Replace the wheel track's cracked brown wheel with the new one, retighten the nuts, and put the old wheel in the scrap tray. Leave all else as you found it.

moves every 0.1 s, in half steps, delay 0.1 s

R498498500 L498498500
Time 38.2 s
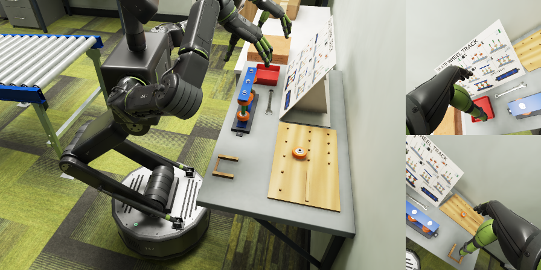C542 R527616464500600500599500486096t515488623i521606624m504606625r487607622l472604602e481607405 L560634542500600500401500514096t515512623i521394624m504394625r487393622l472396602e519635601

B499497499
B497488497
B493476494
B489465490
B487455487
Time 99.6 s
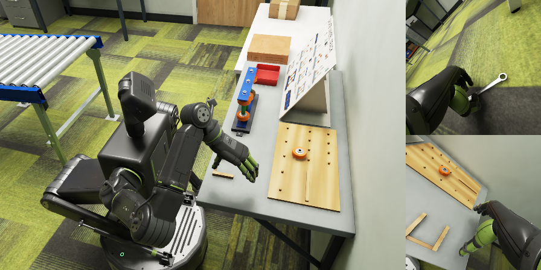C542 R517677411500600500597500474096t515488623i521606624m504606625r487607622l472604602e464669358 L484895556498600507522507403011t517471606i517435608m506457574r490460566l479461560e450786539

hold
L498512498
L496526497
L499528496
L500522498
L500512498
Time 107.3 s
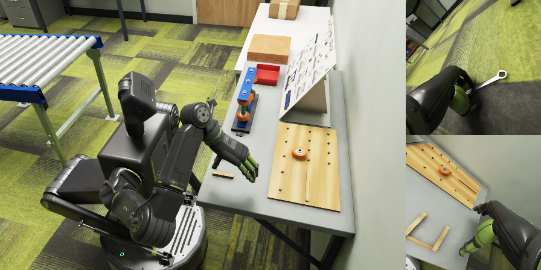C542 R517677411500600500597500474096t515488623i521606624m504606625r487607622l472604602e464669358 L483901556498600507523507403001t517464605i518441609m506455563r490457556l478459551e458787532

Lt500506502i499495499
Lt500507501i499492499m500501505r500502503l501501504
L500500500t500504500i499495500m500502507r500501503l500501503
Li500498500m500502507r500502506l501502506
Lt501500500m500500506r500501503l500500503
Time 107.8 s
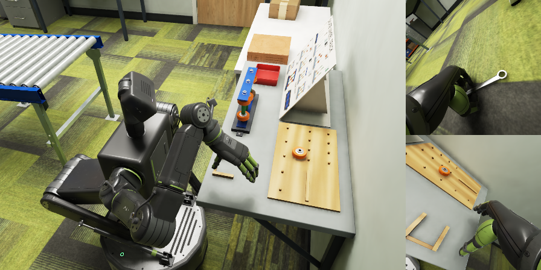C542 R517677411500600500597500474096t515488623i521606624m504606625r487607622l472604602e464669358 L483901556498600507523507403011t517472607i517434608m506457568r490458559l478460554e458787532

Lm500499504l500500503
L500498500m500499503r500500502l500500502
L500488500
L500480500r500500502
L500484500r500500502l501500501
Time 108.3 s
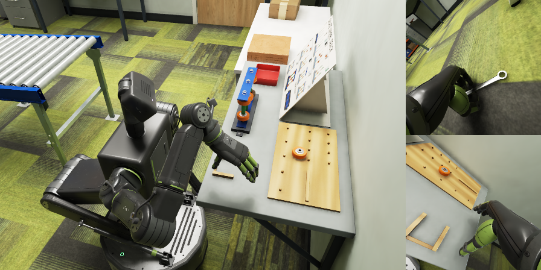C542 R517677411500600500597500474096t515488623i521606624m504606625r487607622l472604602e464669358 L483899556498600507523507403011t518472607i518434608m506457574r490459563l478460558e456787533

Lr500500502
L500498502
Lr500501501
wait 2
L504508501500512500500
L506516501498522500500
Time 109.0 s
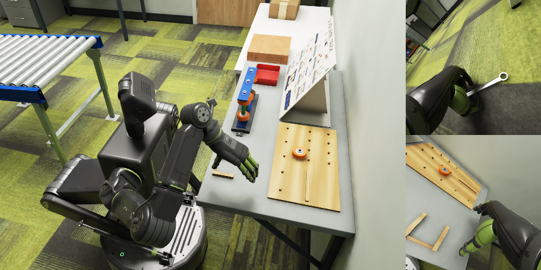C542 R517677411500600500597500474096t515488623i521606624m504606625r487607622l472604602e464669358 L483898556498600507523507403011t518472607i518434608m506457574r490460566l479460559e453786535

L504512501498516500500
hold
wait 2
Li500501499
L500500500t500497499i500503499
L500502500t500499500i500501500
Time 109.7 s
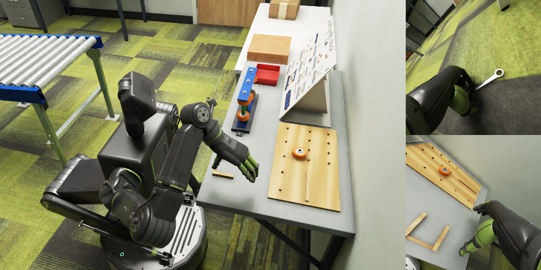C542 R517677411500600500597500474096t515488623i521606624m504606625r487607622l472604602e464669358 L484901556499600506513506401011t518472607i518434608m506457574r490460566l479460559e455787534

Lt500497499i500503499
L500502500t500495498i501505498m500500497r500500497l500500498
Lt500500499i500501500m500500501r500499500l500501500
Lt500501501r500500501
hold
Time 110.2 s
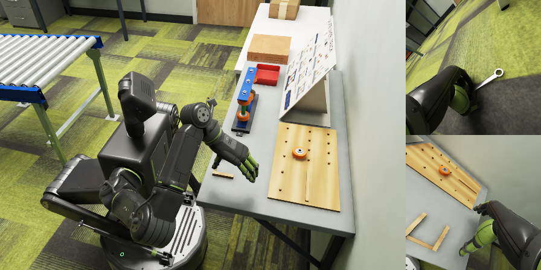C542 R517677411500600500597500474096t515488623i521606624m504606625r487607622l472604602e464669358 L484901556499600506513506401004t518467605i518439606m506457572r490460564l479461558e456787533

Lt500501501l500500501
Lt500495500i501505500
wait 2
Lt500502500i499500500
L500500500t500501499i500502499m500500499r500500499l501500499
L500502500t500499498i500503498m500500497r500500497l501500497
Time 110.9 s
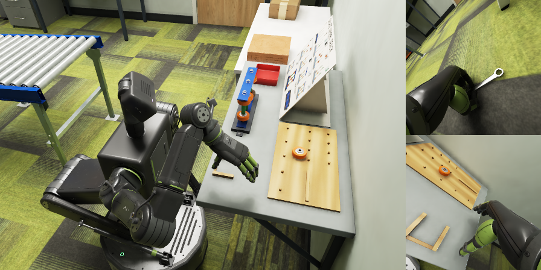C542 R517677411500600500597500474096t515488623i521606624m504606625r487607622l472604602e464669358 L484901556499600506513506401002t518466607i518440608m506457575r490460566l478461560e456787533

hold
L500502498t500497499i500504499m500500497r500500497l501500497
Lm500500497r500500497l500500497
Lm500500497r500500497
L500502498m500500497r500499498l500499498
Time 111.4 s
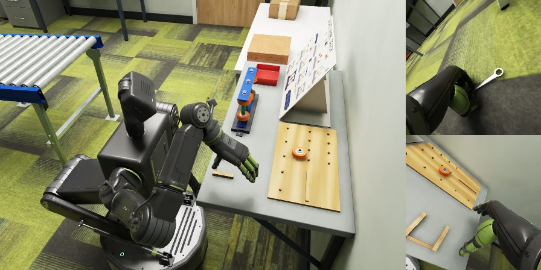C542 R517677411500600500597500474096t515488623i521606624m504606625r487607622l472604602e464669358 L484902556499600506513506401002t518466605i518442607m507457570r490460562l479461556e457787533

Lm500500497r500499498
hold
hold
Li501503499m500499499r499499499l500499499
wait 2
L500492500
L500486500
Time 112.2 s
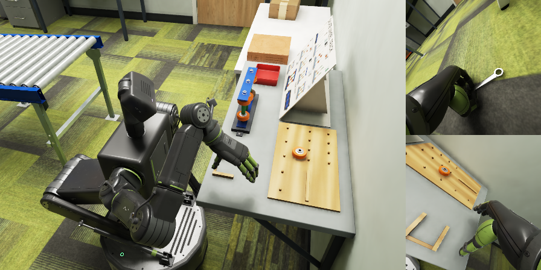C542 R517677410500600500597500474096t515488623i521606624m504606625r487607622l472604602e464669358 L484902556499600506513506401002t517465605i519442607m507456566r490459559l478459553e457787532

L500482502i500505498r500499500
L502478502
L500472502
L500468500500502500500t501496499
L500466500
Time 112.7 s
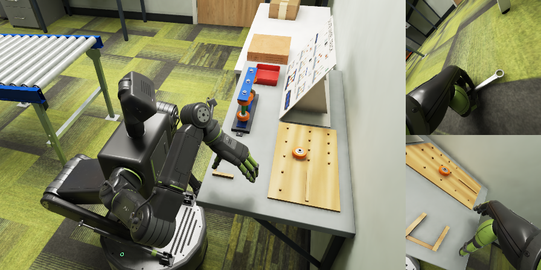C542 R517677411500600500597500474096t515488623i521606624m504606625r487607622l472604602e464669358 L484896556499600506513506401002t517466606i518442608m507456566r490458559l478459553e450786538

L500468498t501495498m500500498r500499498l500499499
L500480498
hold
L500500500
hold
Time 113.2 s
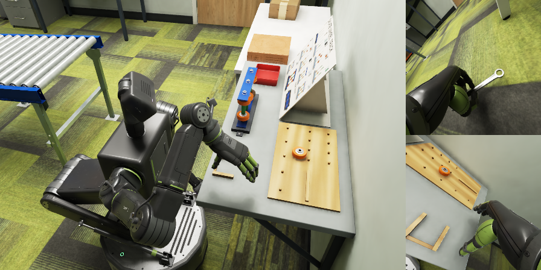C542 R517677411500600500597500474096t515488623i521606624m504606625r487607622l472604602e464669358 L484890556499600506512506401002t518466607i518443608m507456564r490457557l478458552e444784542

hold
hold
L500488500i501505498m500499499r500500499l500500499
L500478500
L500476500
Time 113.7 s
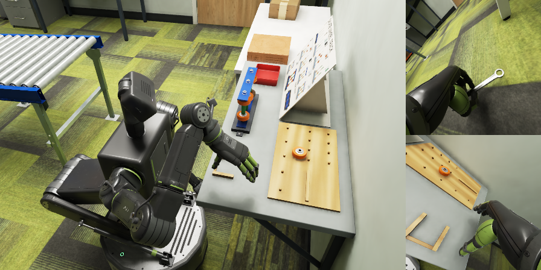C542 R517677411500600500597500474096t515488623i521606624m504606625r487607622l472604602e464669358 L484889556499600506512506401002t518466607i518443608m507455563r490457556l478458551e443784543

L500478500
L500476500
L502476500
L500476500
L500476500500498500500
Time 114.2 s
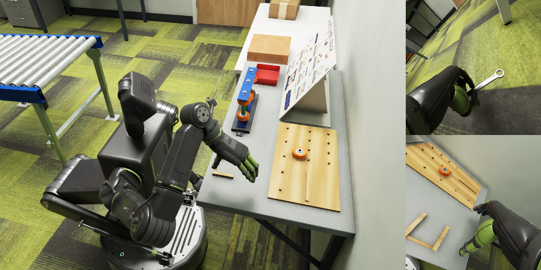C542 R517677411500600500597500474096t515488623i521606624m504606625r487607622l472604602e464669358 L484883556499600506512506401002t518466607i519443608m507455563r490457556l478458551e439782546

L500476500
L500474500
L500474500e491492517
L500476500e493492517
L500478500
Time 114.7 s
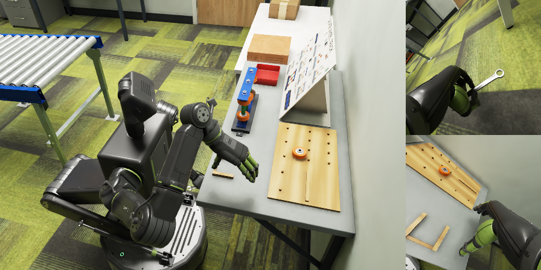C542 R517677411500600500597500474096t515488623i521606624m504606625r487607622l472604602e464669358 L484876556499600506513506401002t518466607i519443608m507455563r490457556l478458551e435780550

L498478500
L498478500
L500478500
L502486500
hold
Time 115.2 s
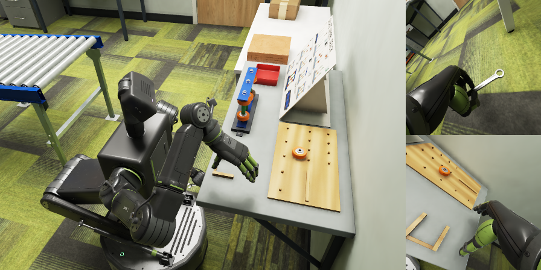C542 R517677411500600500597500474096t515488623i521606624m504606625r487607622l472604602e464669358 L484871556499600506513506401002t518466607i519443608m507455563r490457556l478458551e433778553

hold
L500498500
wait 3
R502498498 L500498500
R500494498e500494500 L500492500e502492502
R500488500e500486500 L500486500e502486502
R502480500e500480500 L500480500e500480500
R502474498e500474500 L500474500e500474500
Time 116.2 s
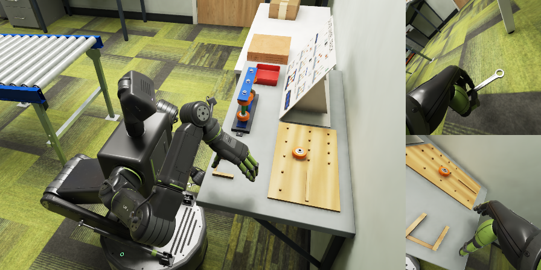C542 R516676411500600500597500474096t515488623i521606624m504606625r487607622l472604602e464668358 L484869556499600506513506401002t518466607i519443608m507455563r490457556l478458551e433777553

R502468498e500468500 L500466500e500466500
R502462498e500462500 L500460500e500462500
R502456500e500458502 L500454500e498458502
R500450500e499456504 L500450500e497456504
R500450498e500454502 L502450500e497456504
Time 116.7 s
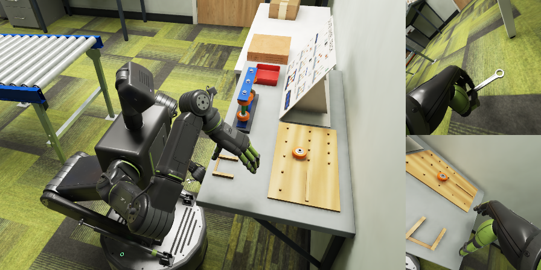C542 R517666411500600500597500474096t515488623i521606624m504606625r487607622l472604602e464658358 L484860556499600506513506401002t518466607i519443608m507455563r490457556l478458551e433768553

R502454498e500456502 L502454500e498458500
R502460498e500460500 L500458500e500460500
R502460498e500460500 L500458500e500460500
R502460498e500460500 L500458500e500460500
R502458498e500458500 L500458498e500460500
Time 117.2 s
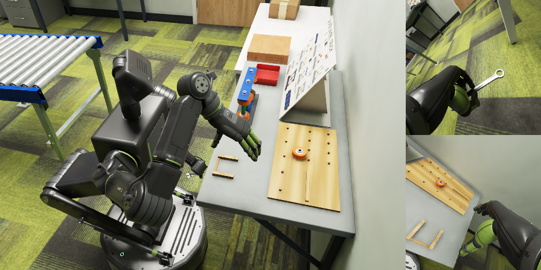C542 R516654411500600500597500474096t515488623i521606624m504606625r487607622l472604602e464647359 L484847556499600506513506401002t518466607i519443608m507455563r490457556l478458551e432756554

R502460500e500460500 L500460498e500460498
R500460500e500460500 L502458500e500460500
R500460498e500460500 L502458500e500460500
R502460498e500460500 L500458500e500460500
R502462498e500460500 L500460500e500460500
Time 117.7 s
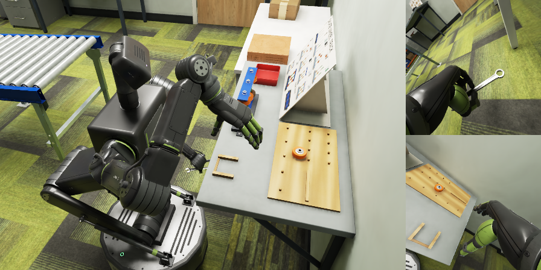C542 R516643411500600500597500474096t515488623i521606624m504606625r487607622l472604602e464636359 L484836556499600506513506401002t518466607i519443608m507455563r490457556l478458551e432745554

R502462498e500462500 L500462500e500460500
R500460498e500462500 L500460500e502460500
R500460500e500460500 L500458500e500460500
R502460500e500460500 L502458500e500460498
R502458498e500458500 L500456498t500494497i501504499e500460500
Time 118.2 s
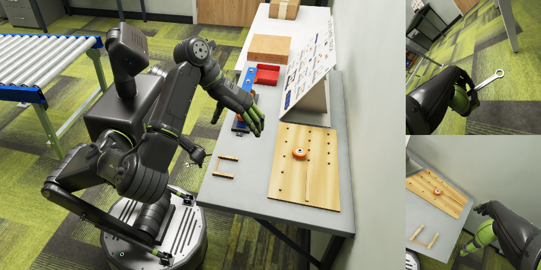C542 R516632411500600500597500474096t515488623i521606624m504606625r487607622l472604602e464625359 L484826556499600506513506401002t518466607i519443608m507455563r490457556l478458551e432734554

R502458498e500458500 L500456498e500458500
R500460498e500460500 L500458500e500458500
R500460500e500460500 L500460500e502460498
R502456500e500458500 L502458500e500460500
R502458500e500458500 L500458500e500460500
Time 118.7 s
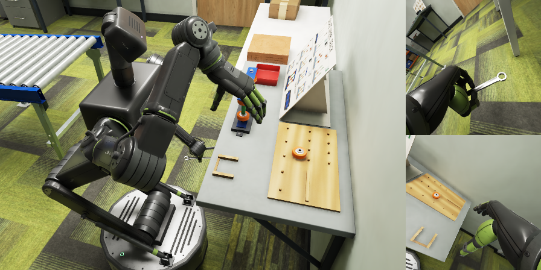C542 R516621411500600500597500474096t515488623i521606624m504606625r487607622l472604602e464614359 L484815556499600506513506401002t517466607i519443609m507455563r490457556l478458551e432723554

R500460498e500460498 L500460500e500460500
R500460498e500460500 L500458500e500458500
R502456498e500458500 L500454498e500458500
R502456498e500456500 L500454500e500456502
R500456500e500458500 L500456500e500458500
